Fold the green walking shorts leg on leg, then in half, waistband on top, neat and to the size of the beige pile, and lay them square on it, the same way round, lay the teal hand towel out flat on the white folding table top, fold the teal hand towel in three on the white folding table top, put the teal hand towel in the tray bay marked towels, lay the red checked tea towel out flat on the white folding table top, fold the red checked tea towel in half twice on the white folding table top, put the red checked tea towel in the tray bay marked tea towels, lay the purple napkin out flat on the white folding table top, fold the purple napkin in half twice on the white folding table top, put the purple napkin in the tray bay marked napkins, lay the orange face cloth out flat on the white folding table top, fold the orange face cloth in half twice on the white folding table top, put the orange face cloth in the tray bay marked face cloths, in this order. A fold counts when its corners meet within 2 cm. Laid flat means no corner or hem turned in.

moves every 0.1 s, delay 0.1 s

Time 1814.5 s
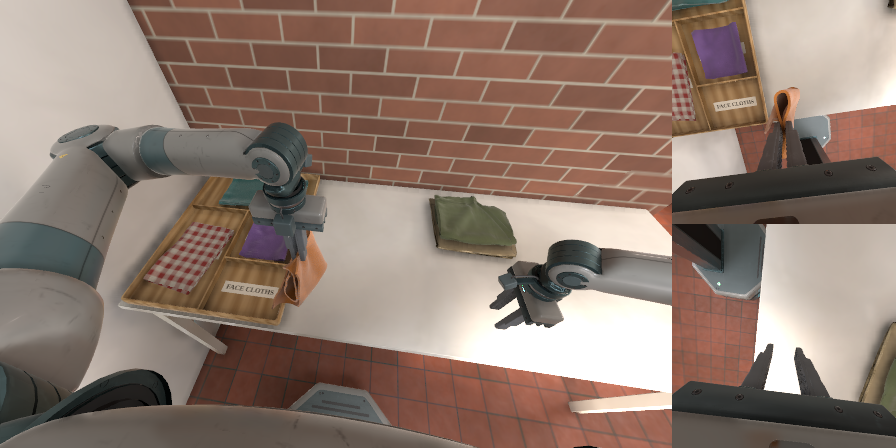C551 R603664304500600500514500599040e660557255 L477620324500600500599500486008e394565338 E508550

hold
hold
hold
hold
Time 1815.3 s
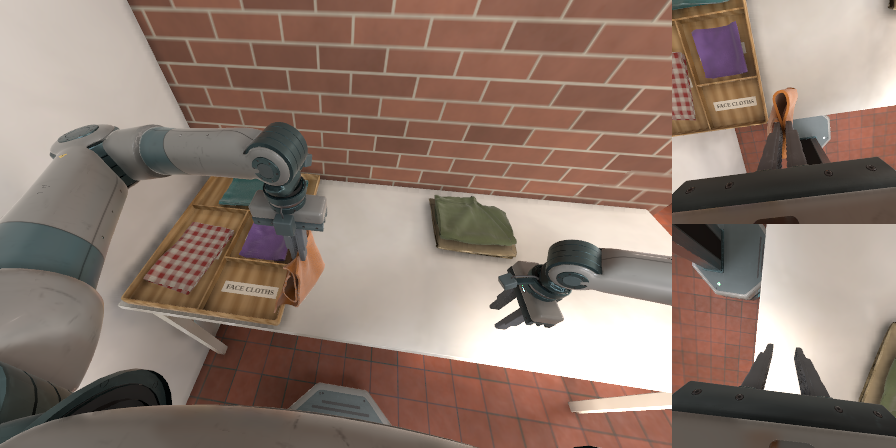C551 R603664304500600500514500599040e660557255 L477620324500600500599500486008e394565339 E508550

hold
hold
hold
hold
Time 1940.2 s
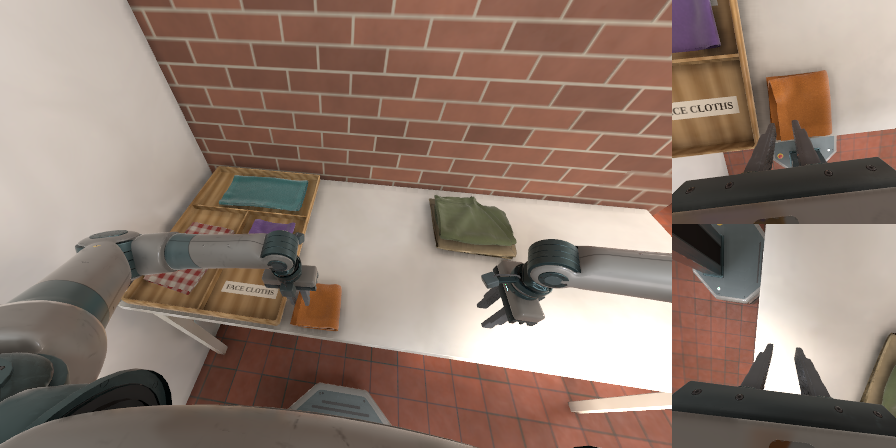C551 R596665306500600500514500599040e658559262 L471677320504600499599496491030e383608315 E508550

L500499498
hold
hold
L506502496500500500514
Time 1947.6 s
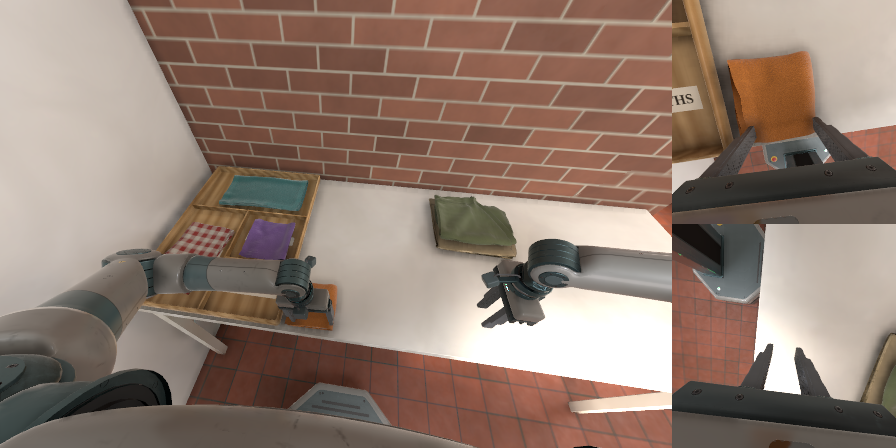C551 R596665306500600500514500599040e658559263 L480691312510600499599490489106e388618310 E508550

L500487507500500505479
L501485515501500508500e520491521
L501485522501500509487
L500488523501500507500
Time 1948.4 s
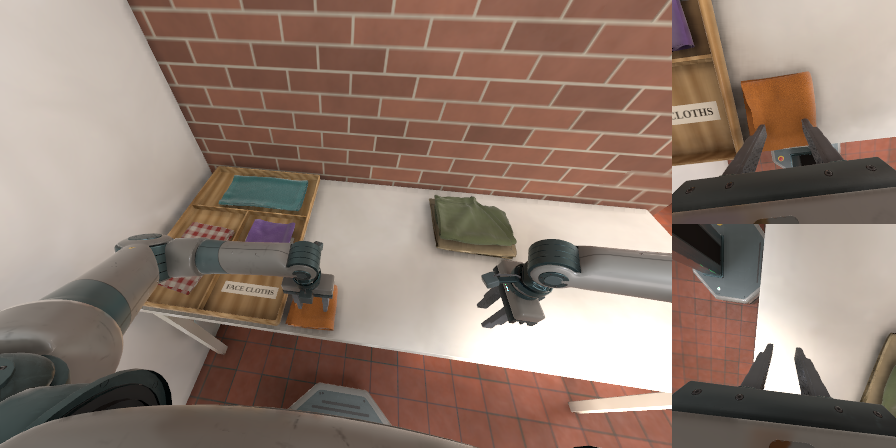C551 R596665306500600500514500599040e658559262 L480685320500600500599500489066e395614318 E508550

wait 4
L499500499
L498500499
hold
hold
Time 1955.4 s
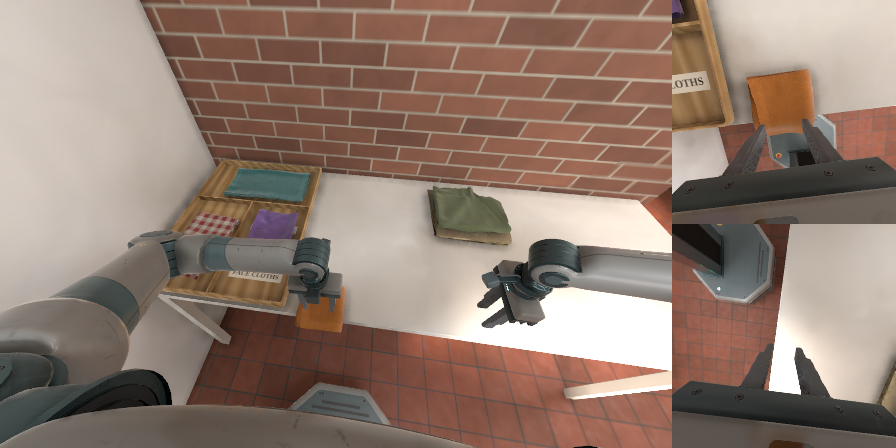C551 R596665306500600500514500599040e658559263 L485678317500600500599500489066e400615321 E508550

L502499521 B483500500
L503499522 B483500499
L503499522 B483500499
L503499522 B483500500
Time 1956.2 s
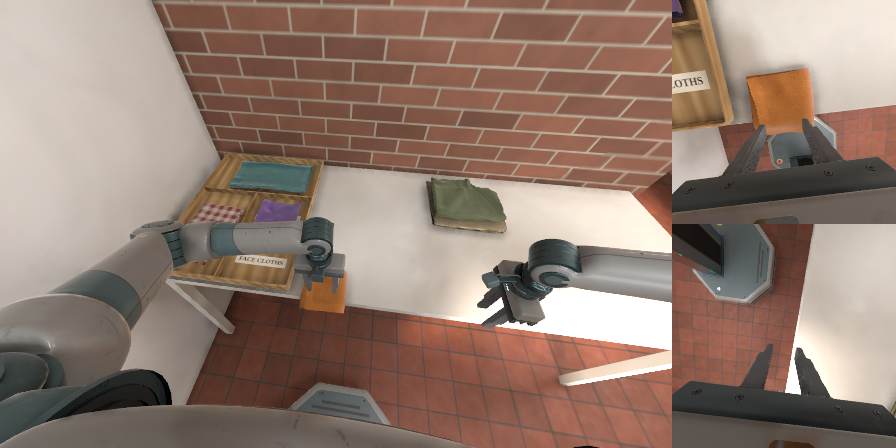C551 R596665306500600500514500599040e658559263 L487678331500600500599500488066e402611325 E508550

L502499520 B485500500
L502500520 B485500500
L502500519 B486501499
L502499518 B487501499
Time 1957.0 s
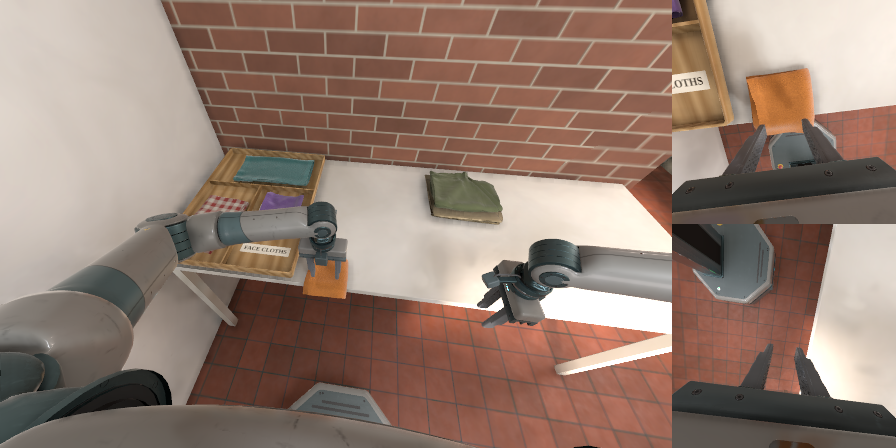C551 R596665306500600500514500599040e658559263 L489678344500600500599500488066e405608328 E508550

L501500511 B492500500
L500499510 B493500500
L500499508 B495500500
L500499506 B496500500
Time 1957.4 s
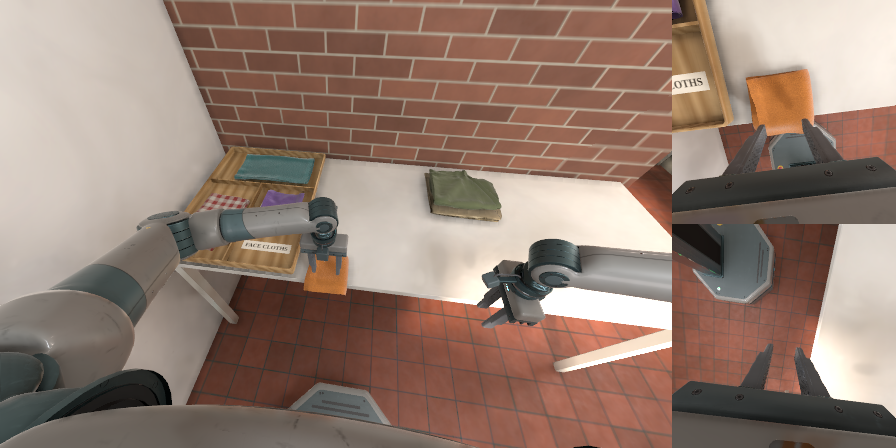C551 R596665306500600500514500599040e658559262 L489678347500600500599500488066e406608328 E508550

L500499504 B497500500
hold
hold
hold
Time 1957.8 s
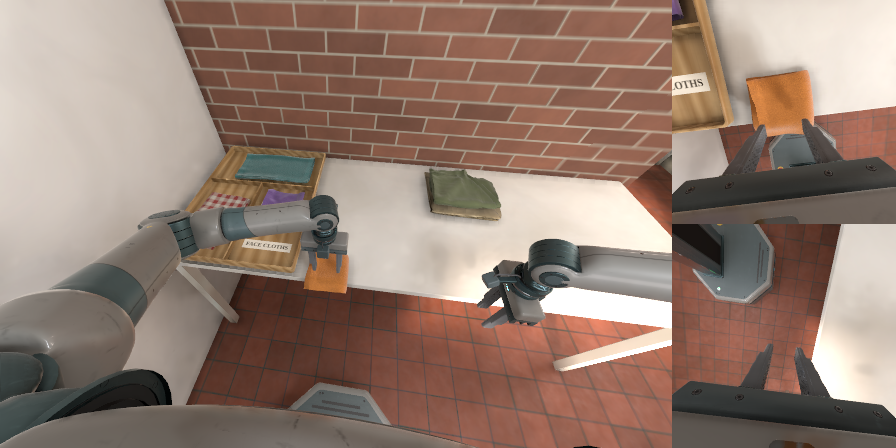C551 R596665306500600500514500599040e658559262 L490678348500600500599500488066e407607329 E508550

L499499499500501500504
L498496496502504500500
L496493493505508500500
L495490490508513501500
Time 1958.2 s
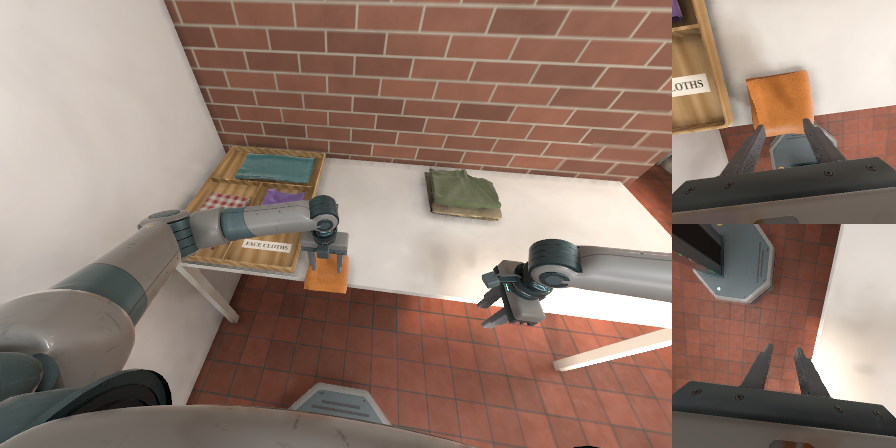C551 R596665305500600500514500599040e658559262 L489677348500600501599500486070e407607328 E508550

L494489488510517501500
L495489488511520501500
L495489488511521501503
L494491488511521501500
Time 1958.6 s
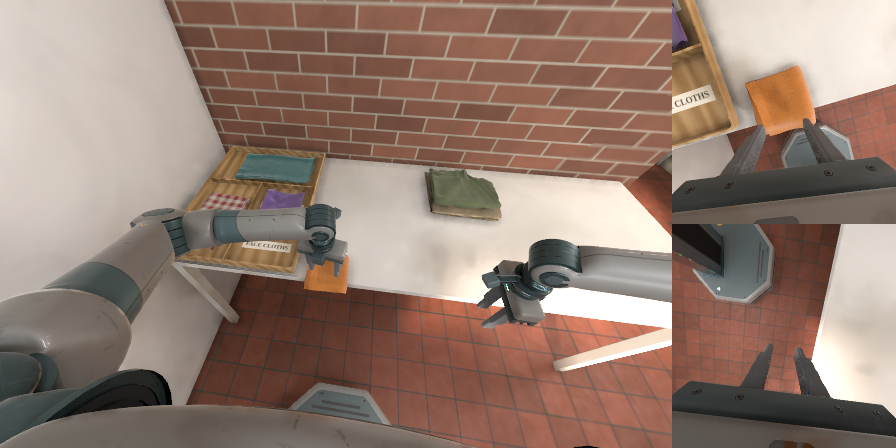C551 R596665306500600500514500599040e658559262 L488674345500599512595504469073e404606328 E508550

L494492488512521502500
L494494488512521502500
L495495489512521503504
L494498490512520505500
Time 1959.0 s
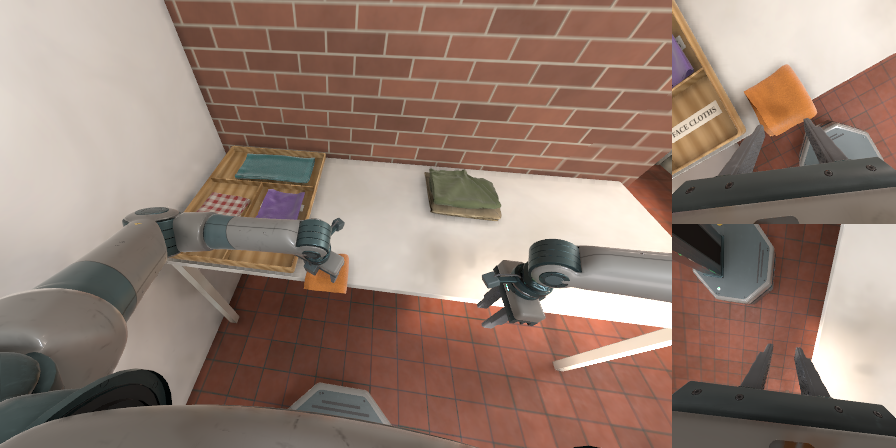C551 R596665306500600500514500599040e658559262 L486672341502597524585511449077e401604328 E508550

L494499491513519506500
L494501491514518507500e503499502
L494502491514518508503
L494504490515518508500
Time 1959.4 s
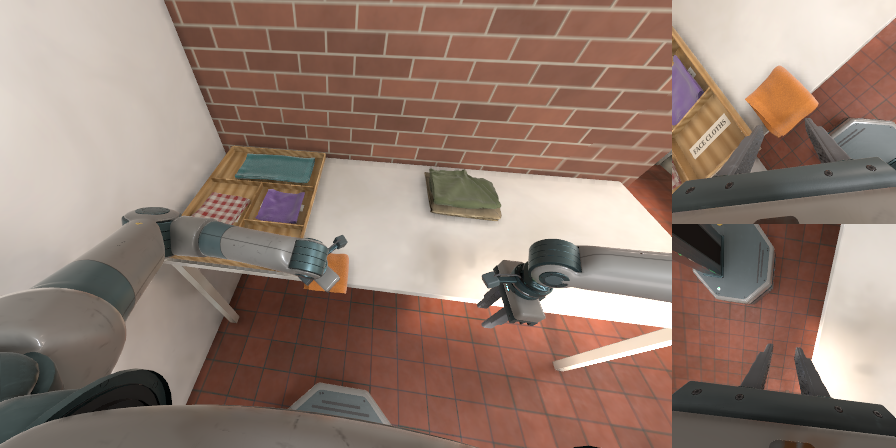C551 R596665306500600500514500599040e658559262 L485672338502592539570526434080e400604328 E508550

L495505489514518509500
L495507489514518509500
L495507490514518509503
L495507492515518508500
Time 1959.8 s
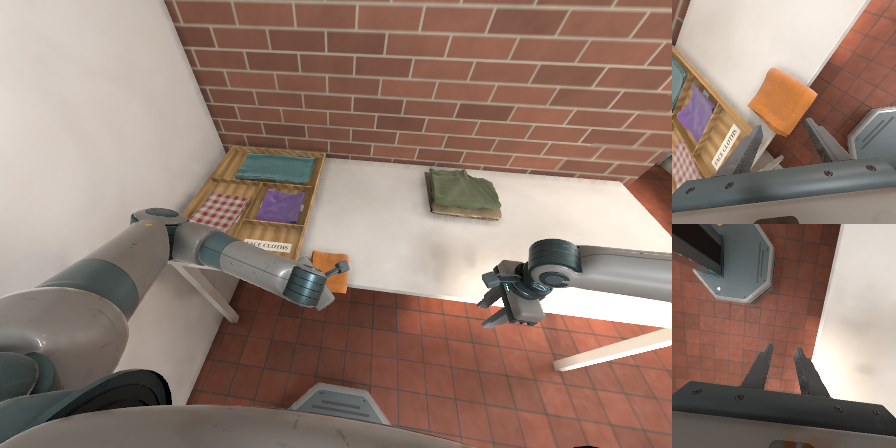C551 R596665306500600500514500599040e658559262 L483674336503585552553543427083e402606328 E508550

L496507493515518508500e506504500
L497508494515518508500
L498508495514517509500
L498508497514516510500
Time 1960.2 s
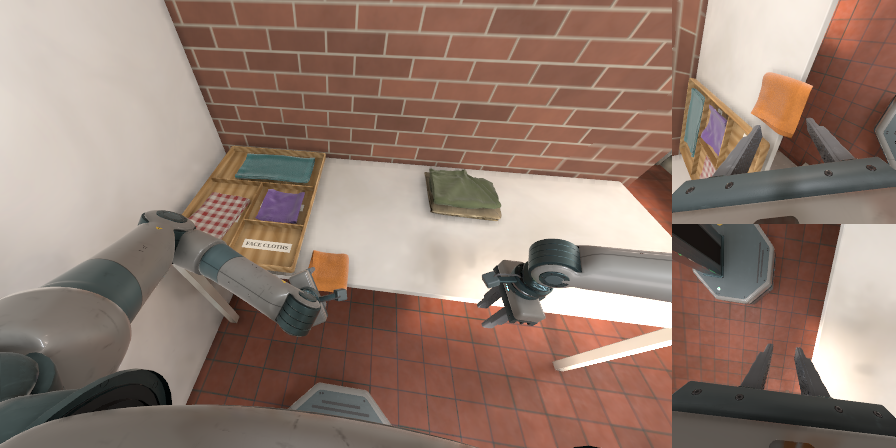C551 R596665306500600500514500599040e658558262 L483677334506577563536557426083e403607327 E508550

L498508498514515512503
L498508499515514513500e514513497
L498509499515513514500e512519491
L499510499515512515500e509524486
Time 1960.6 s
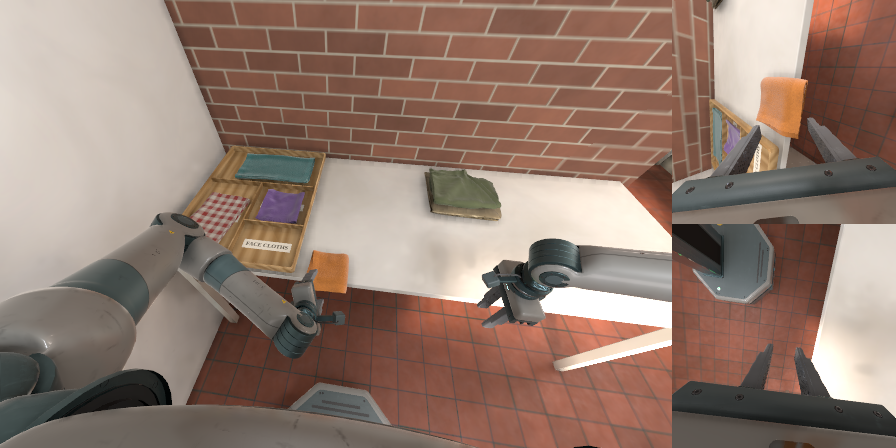C551 R596665306500600500514500599040e658558262 L482679334508568573516571432086e407609327 E508550

L499511500515511515500e507525483
L499513500515511515500e506525482
L499514499516511515503e505525481
L499514499516511515500e503524480
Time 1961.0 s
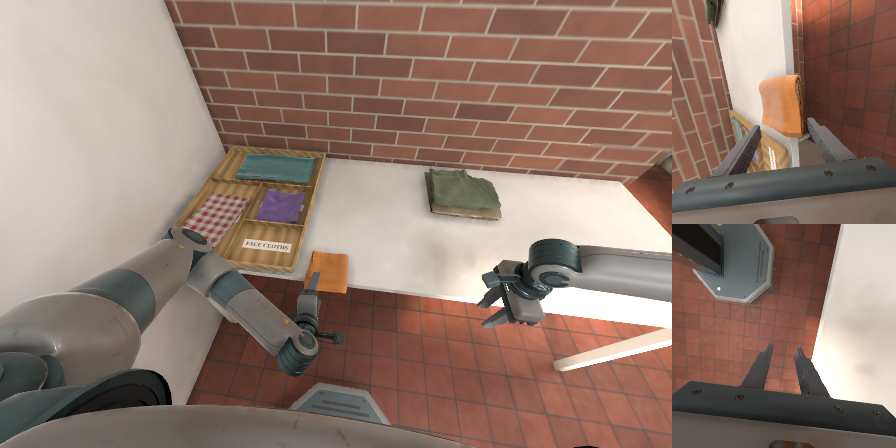C551 R596665306500600500514500599040e658559262 L482684334507555583493584445089e410619321 E508550

L499514499516511516500e501523480
L499515500515511516500e500521480
L500516500515511515500e499520481
L500514499513510513500e499516483
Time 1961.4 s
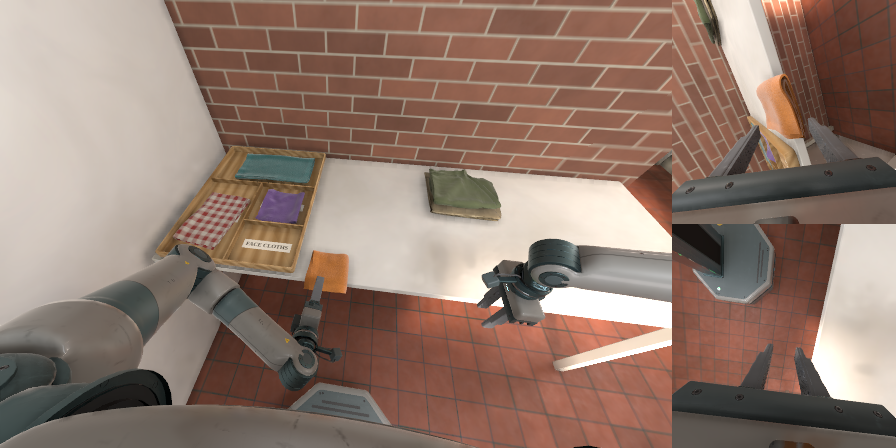C551 R596665306500600500514500599040e658559263 L482688334509543590475588460089e411625316 E508550

L500511499510508510500e499513486
L500507498506505507500e499508491
L500503499503503503500
hold
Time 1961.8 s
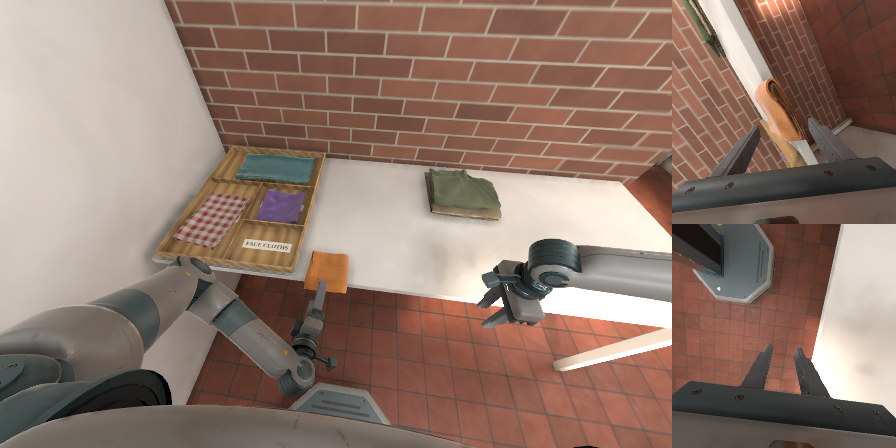C551 R596665306500600500514500599040e658559263 L483692334512535593462588472089e410630311 E508550

hold
hold
L501504509e496501497
L503509519e493503494
L505513528e490506489
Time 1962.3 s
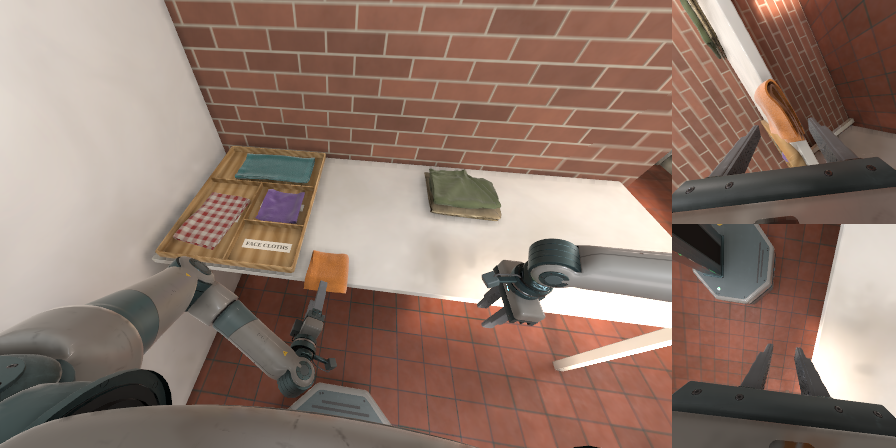C551 R596665306500600500514500599040e658559263 L483692335513534593462588473089e410630311 E508550

L505514532e492505491
L504511529
L504506524500501501491
L502501515500501502500
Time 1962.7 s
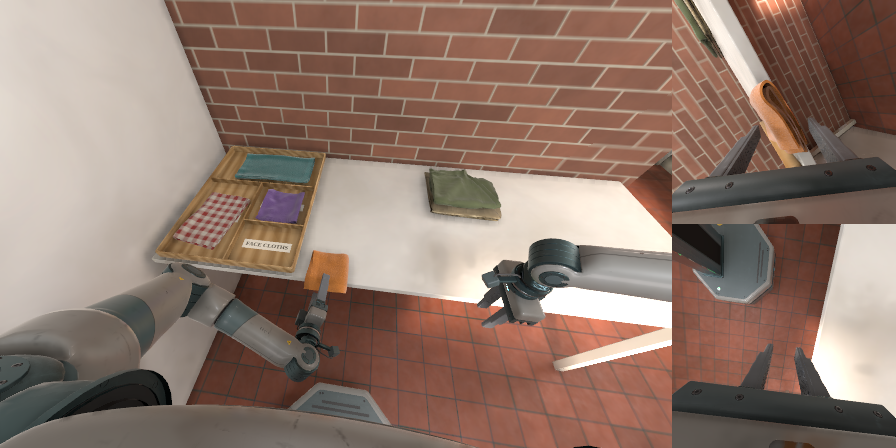C551 R596665306500600500514500599040e658559263 L485696345512534593462588473087e408631308 E508550

L500497508501502505485
L499494501501503507500
L497492496501504510490
L496492493501504511490
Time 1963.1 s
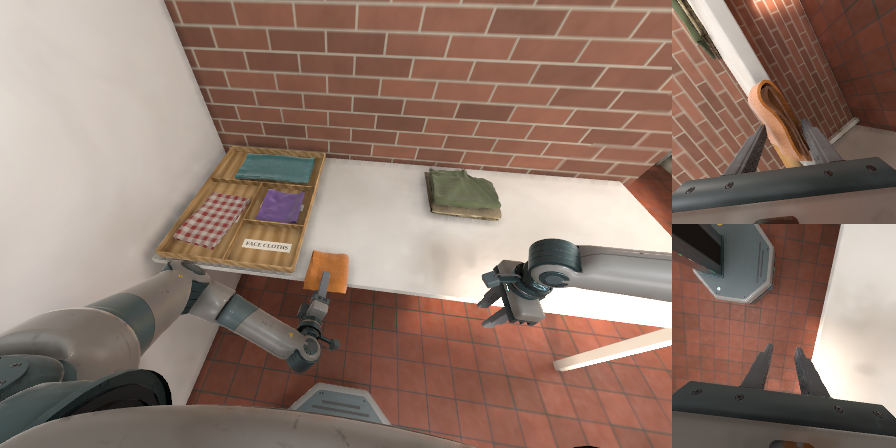C551 R596665306500600500514500599040e658559262 L485696348513534593458587474065e408630310 E508550

L496492492502504512490e497497501
L496493493502504510490e496498500
L496493494502503508497
L496495496501502506500
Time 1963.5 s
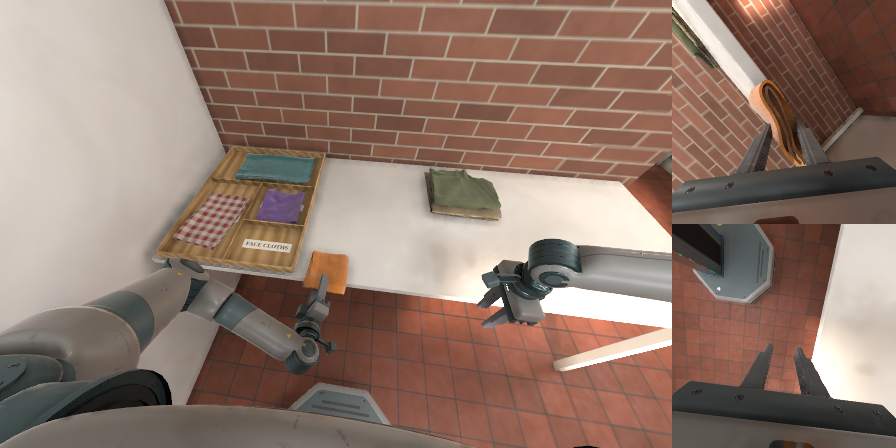C551 R596665306500600500514500599040e658559263 L484694346513535593445581478042e407629310 E508550

hold
hold
hold
hold
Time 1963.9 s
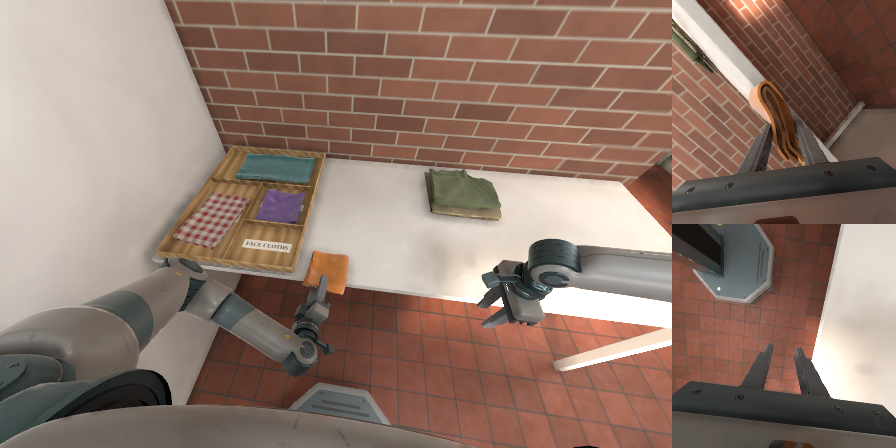C551 R596665306500600500514500599040e658559263 L484693345512535593442578479042e407629311 E508550

L499499498
L499498496500500499505
L499498492
L498497490e495505491
L498497489e493507488
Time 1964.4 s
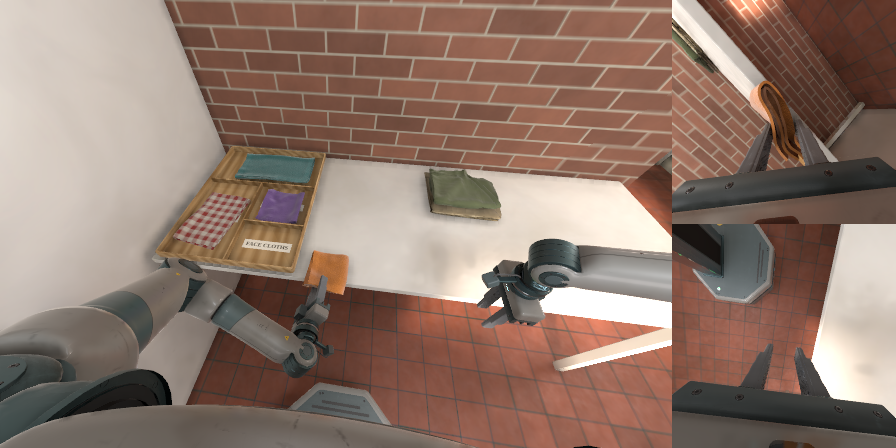C551 R596665306500600500514500599040e658559263 L484693344513535593442579479042e406629310 E508550

L498497490500500500505e492508487
L498496491501500500497
L499497493
hold
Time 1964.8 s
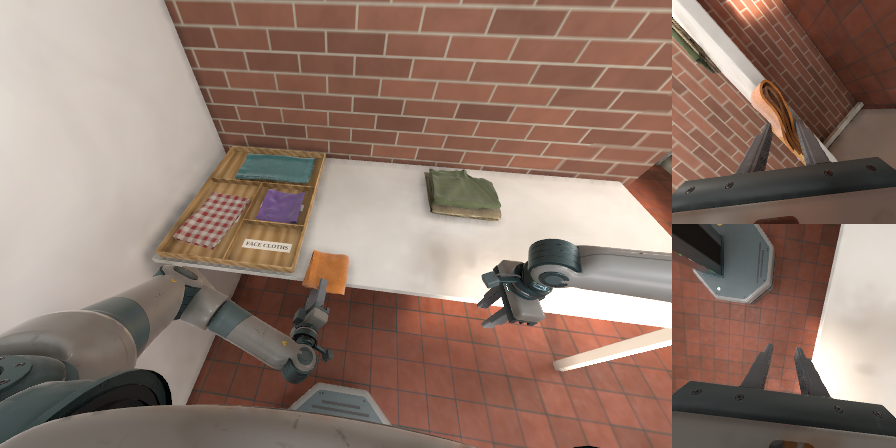C551 R596665306500600500514500599040e658559263 L483692341513535593442579479044e404631307 E508550

L499498498
L499499499500500500500
L499499499
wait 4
R489500507500504500505
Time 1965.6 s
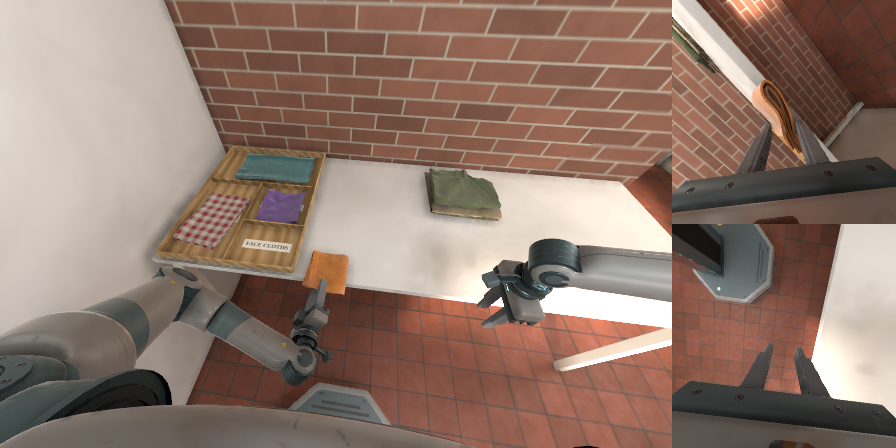C551 R596665306500600500514500599040e658559263 L483691340512534593442579479044e404632306 E508550

R478500515500509500500
R464501525500514500500
R456502532500518500500
R451504535500520500500
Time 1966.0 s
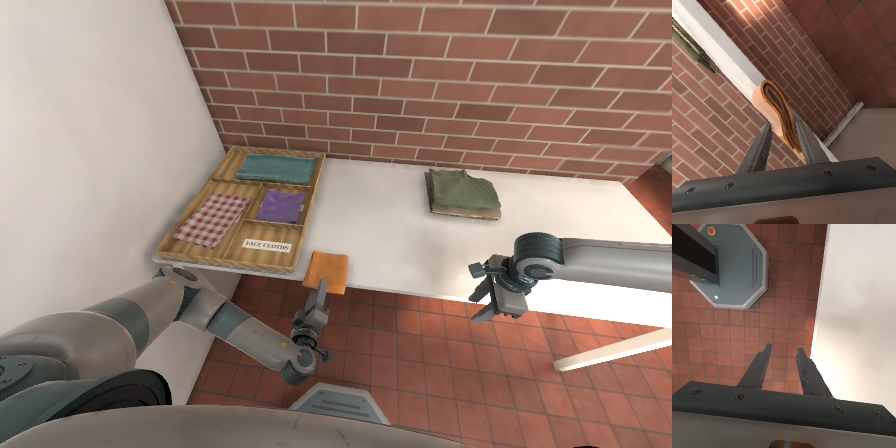C551 R589665311500600500524501597045e655560269 L483691341512534593442579479044e404632306 E508550

R449507534500522500506e464512558
R447507533501522500500
R446507532501522500500
R445505531501522500500
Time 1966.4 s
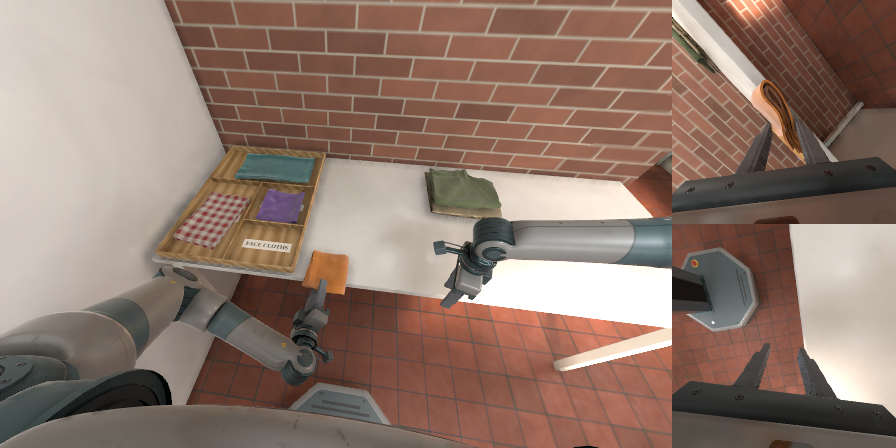C551 R574667322500600499546501589051e645563287 L483691340512534593442579479044e404632306 E508550

R445504530501522500505
R444503528501523500500
R443503525501523500503
R442503525500523500500e451514538
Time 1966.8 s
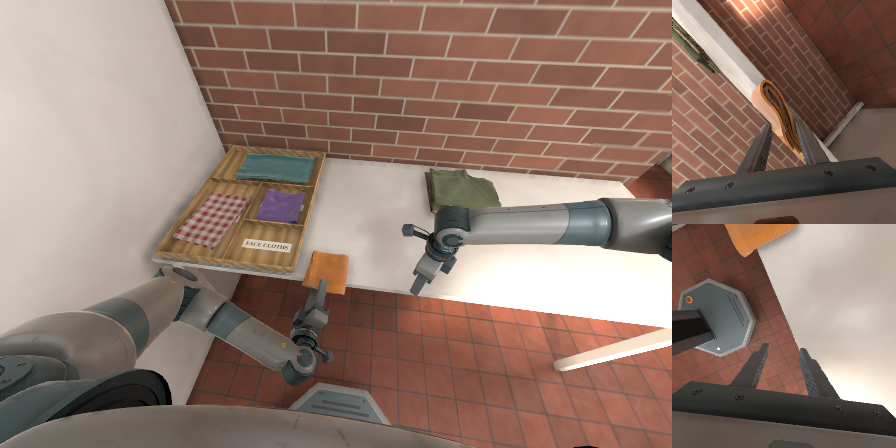C551 R557669331500600500566500575059e632568301 L483691340512534593442579479044e404632306 E508550

R442504525500523500503e449514536
R442504525501523500500e448514533
R442505523501524500503e448516529
R442506521501524500500e448517526
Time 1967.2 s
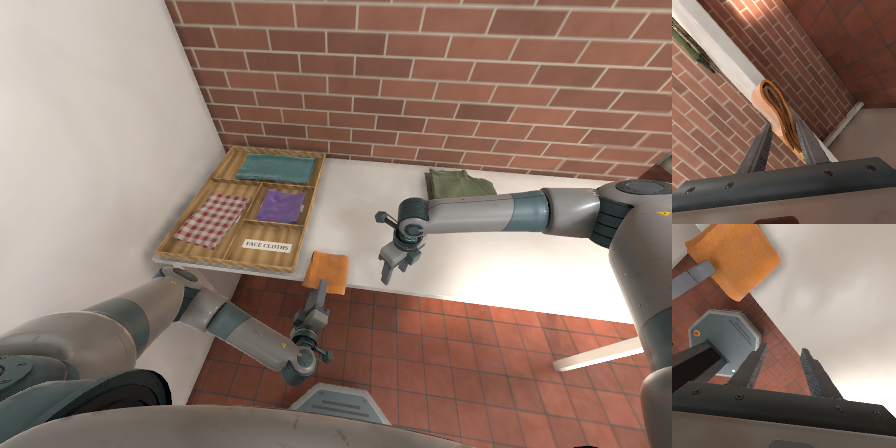C551 R537671340501600500584500554065e612575315 L483692340512534593442579479044e404632305 E508550

R443508520501524501500e448518523
R445508518501523501500
R447508517501523501505
R450507515501523500500
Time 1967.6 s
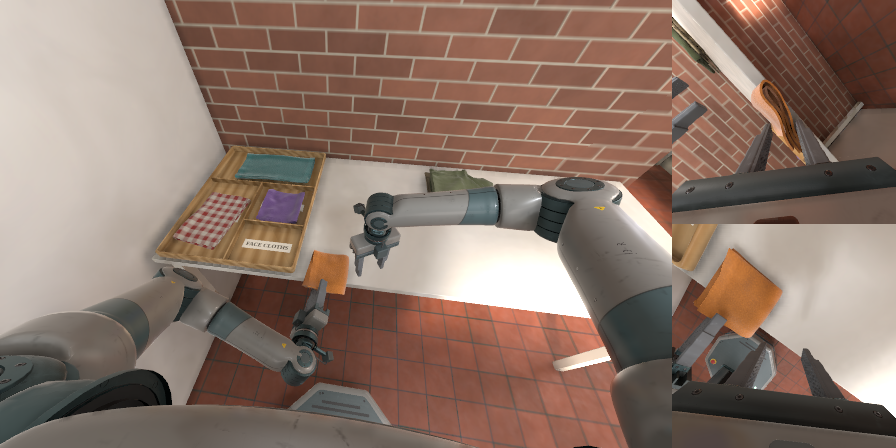C551 R522673346500600500594500533070e600578320 L483692340513534593442579479044e404632305 E508550

R453508512500523500503
R456511509500522500500
R457513508501520500500e457516506
R456517507501517501500e455516505
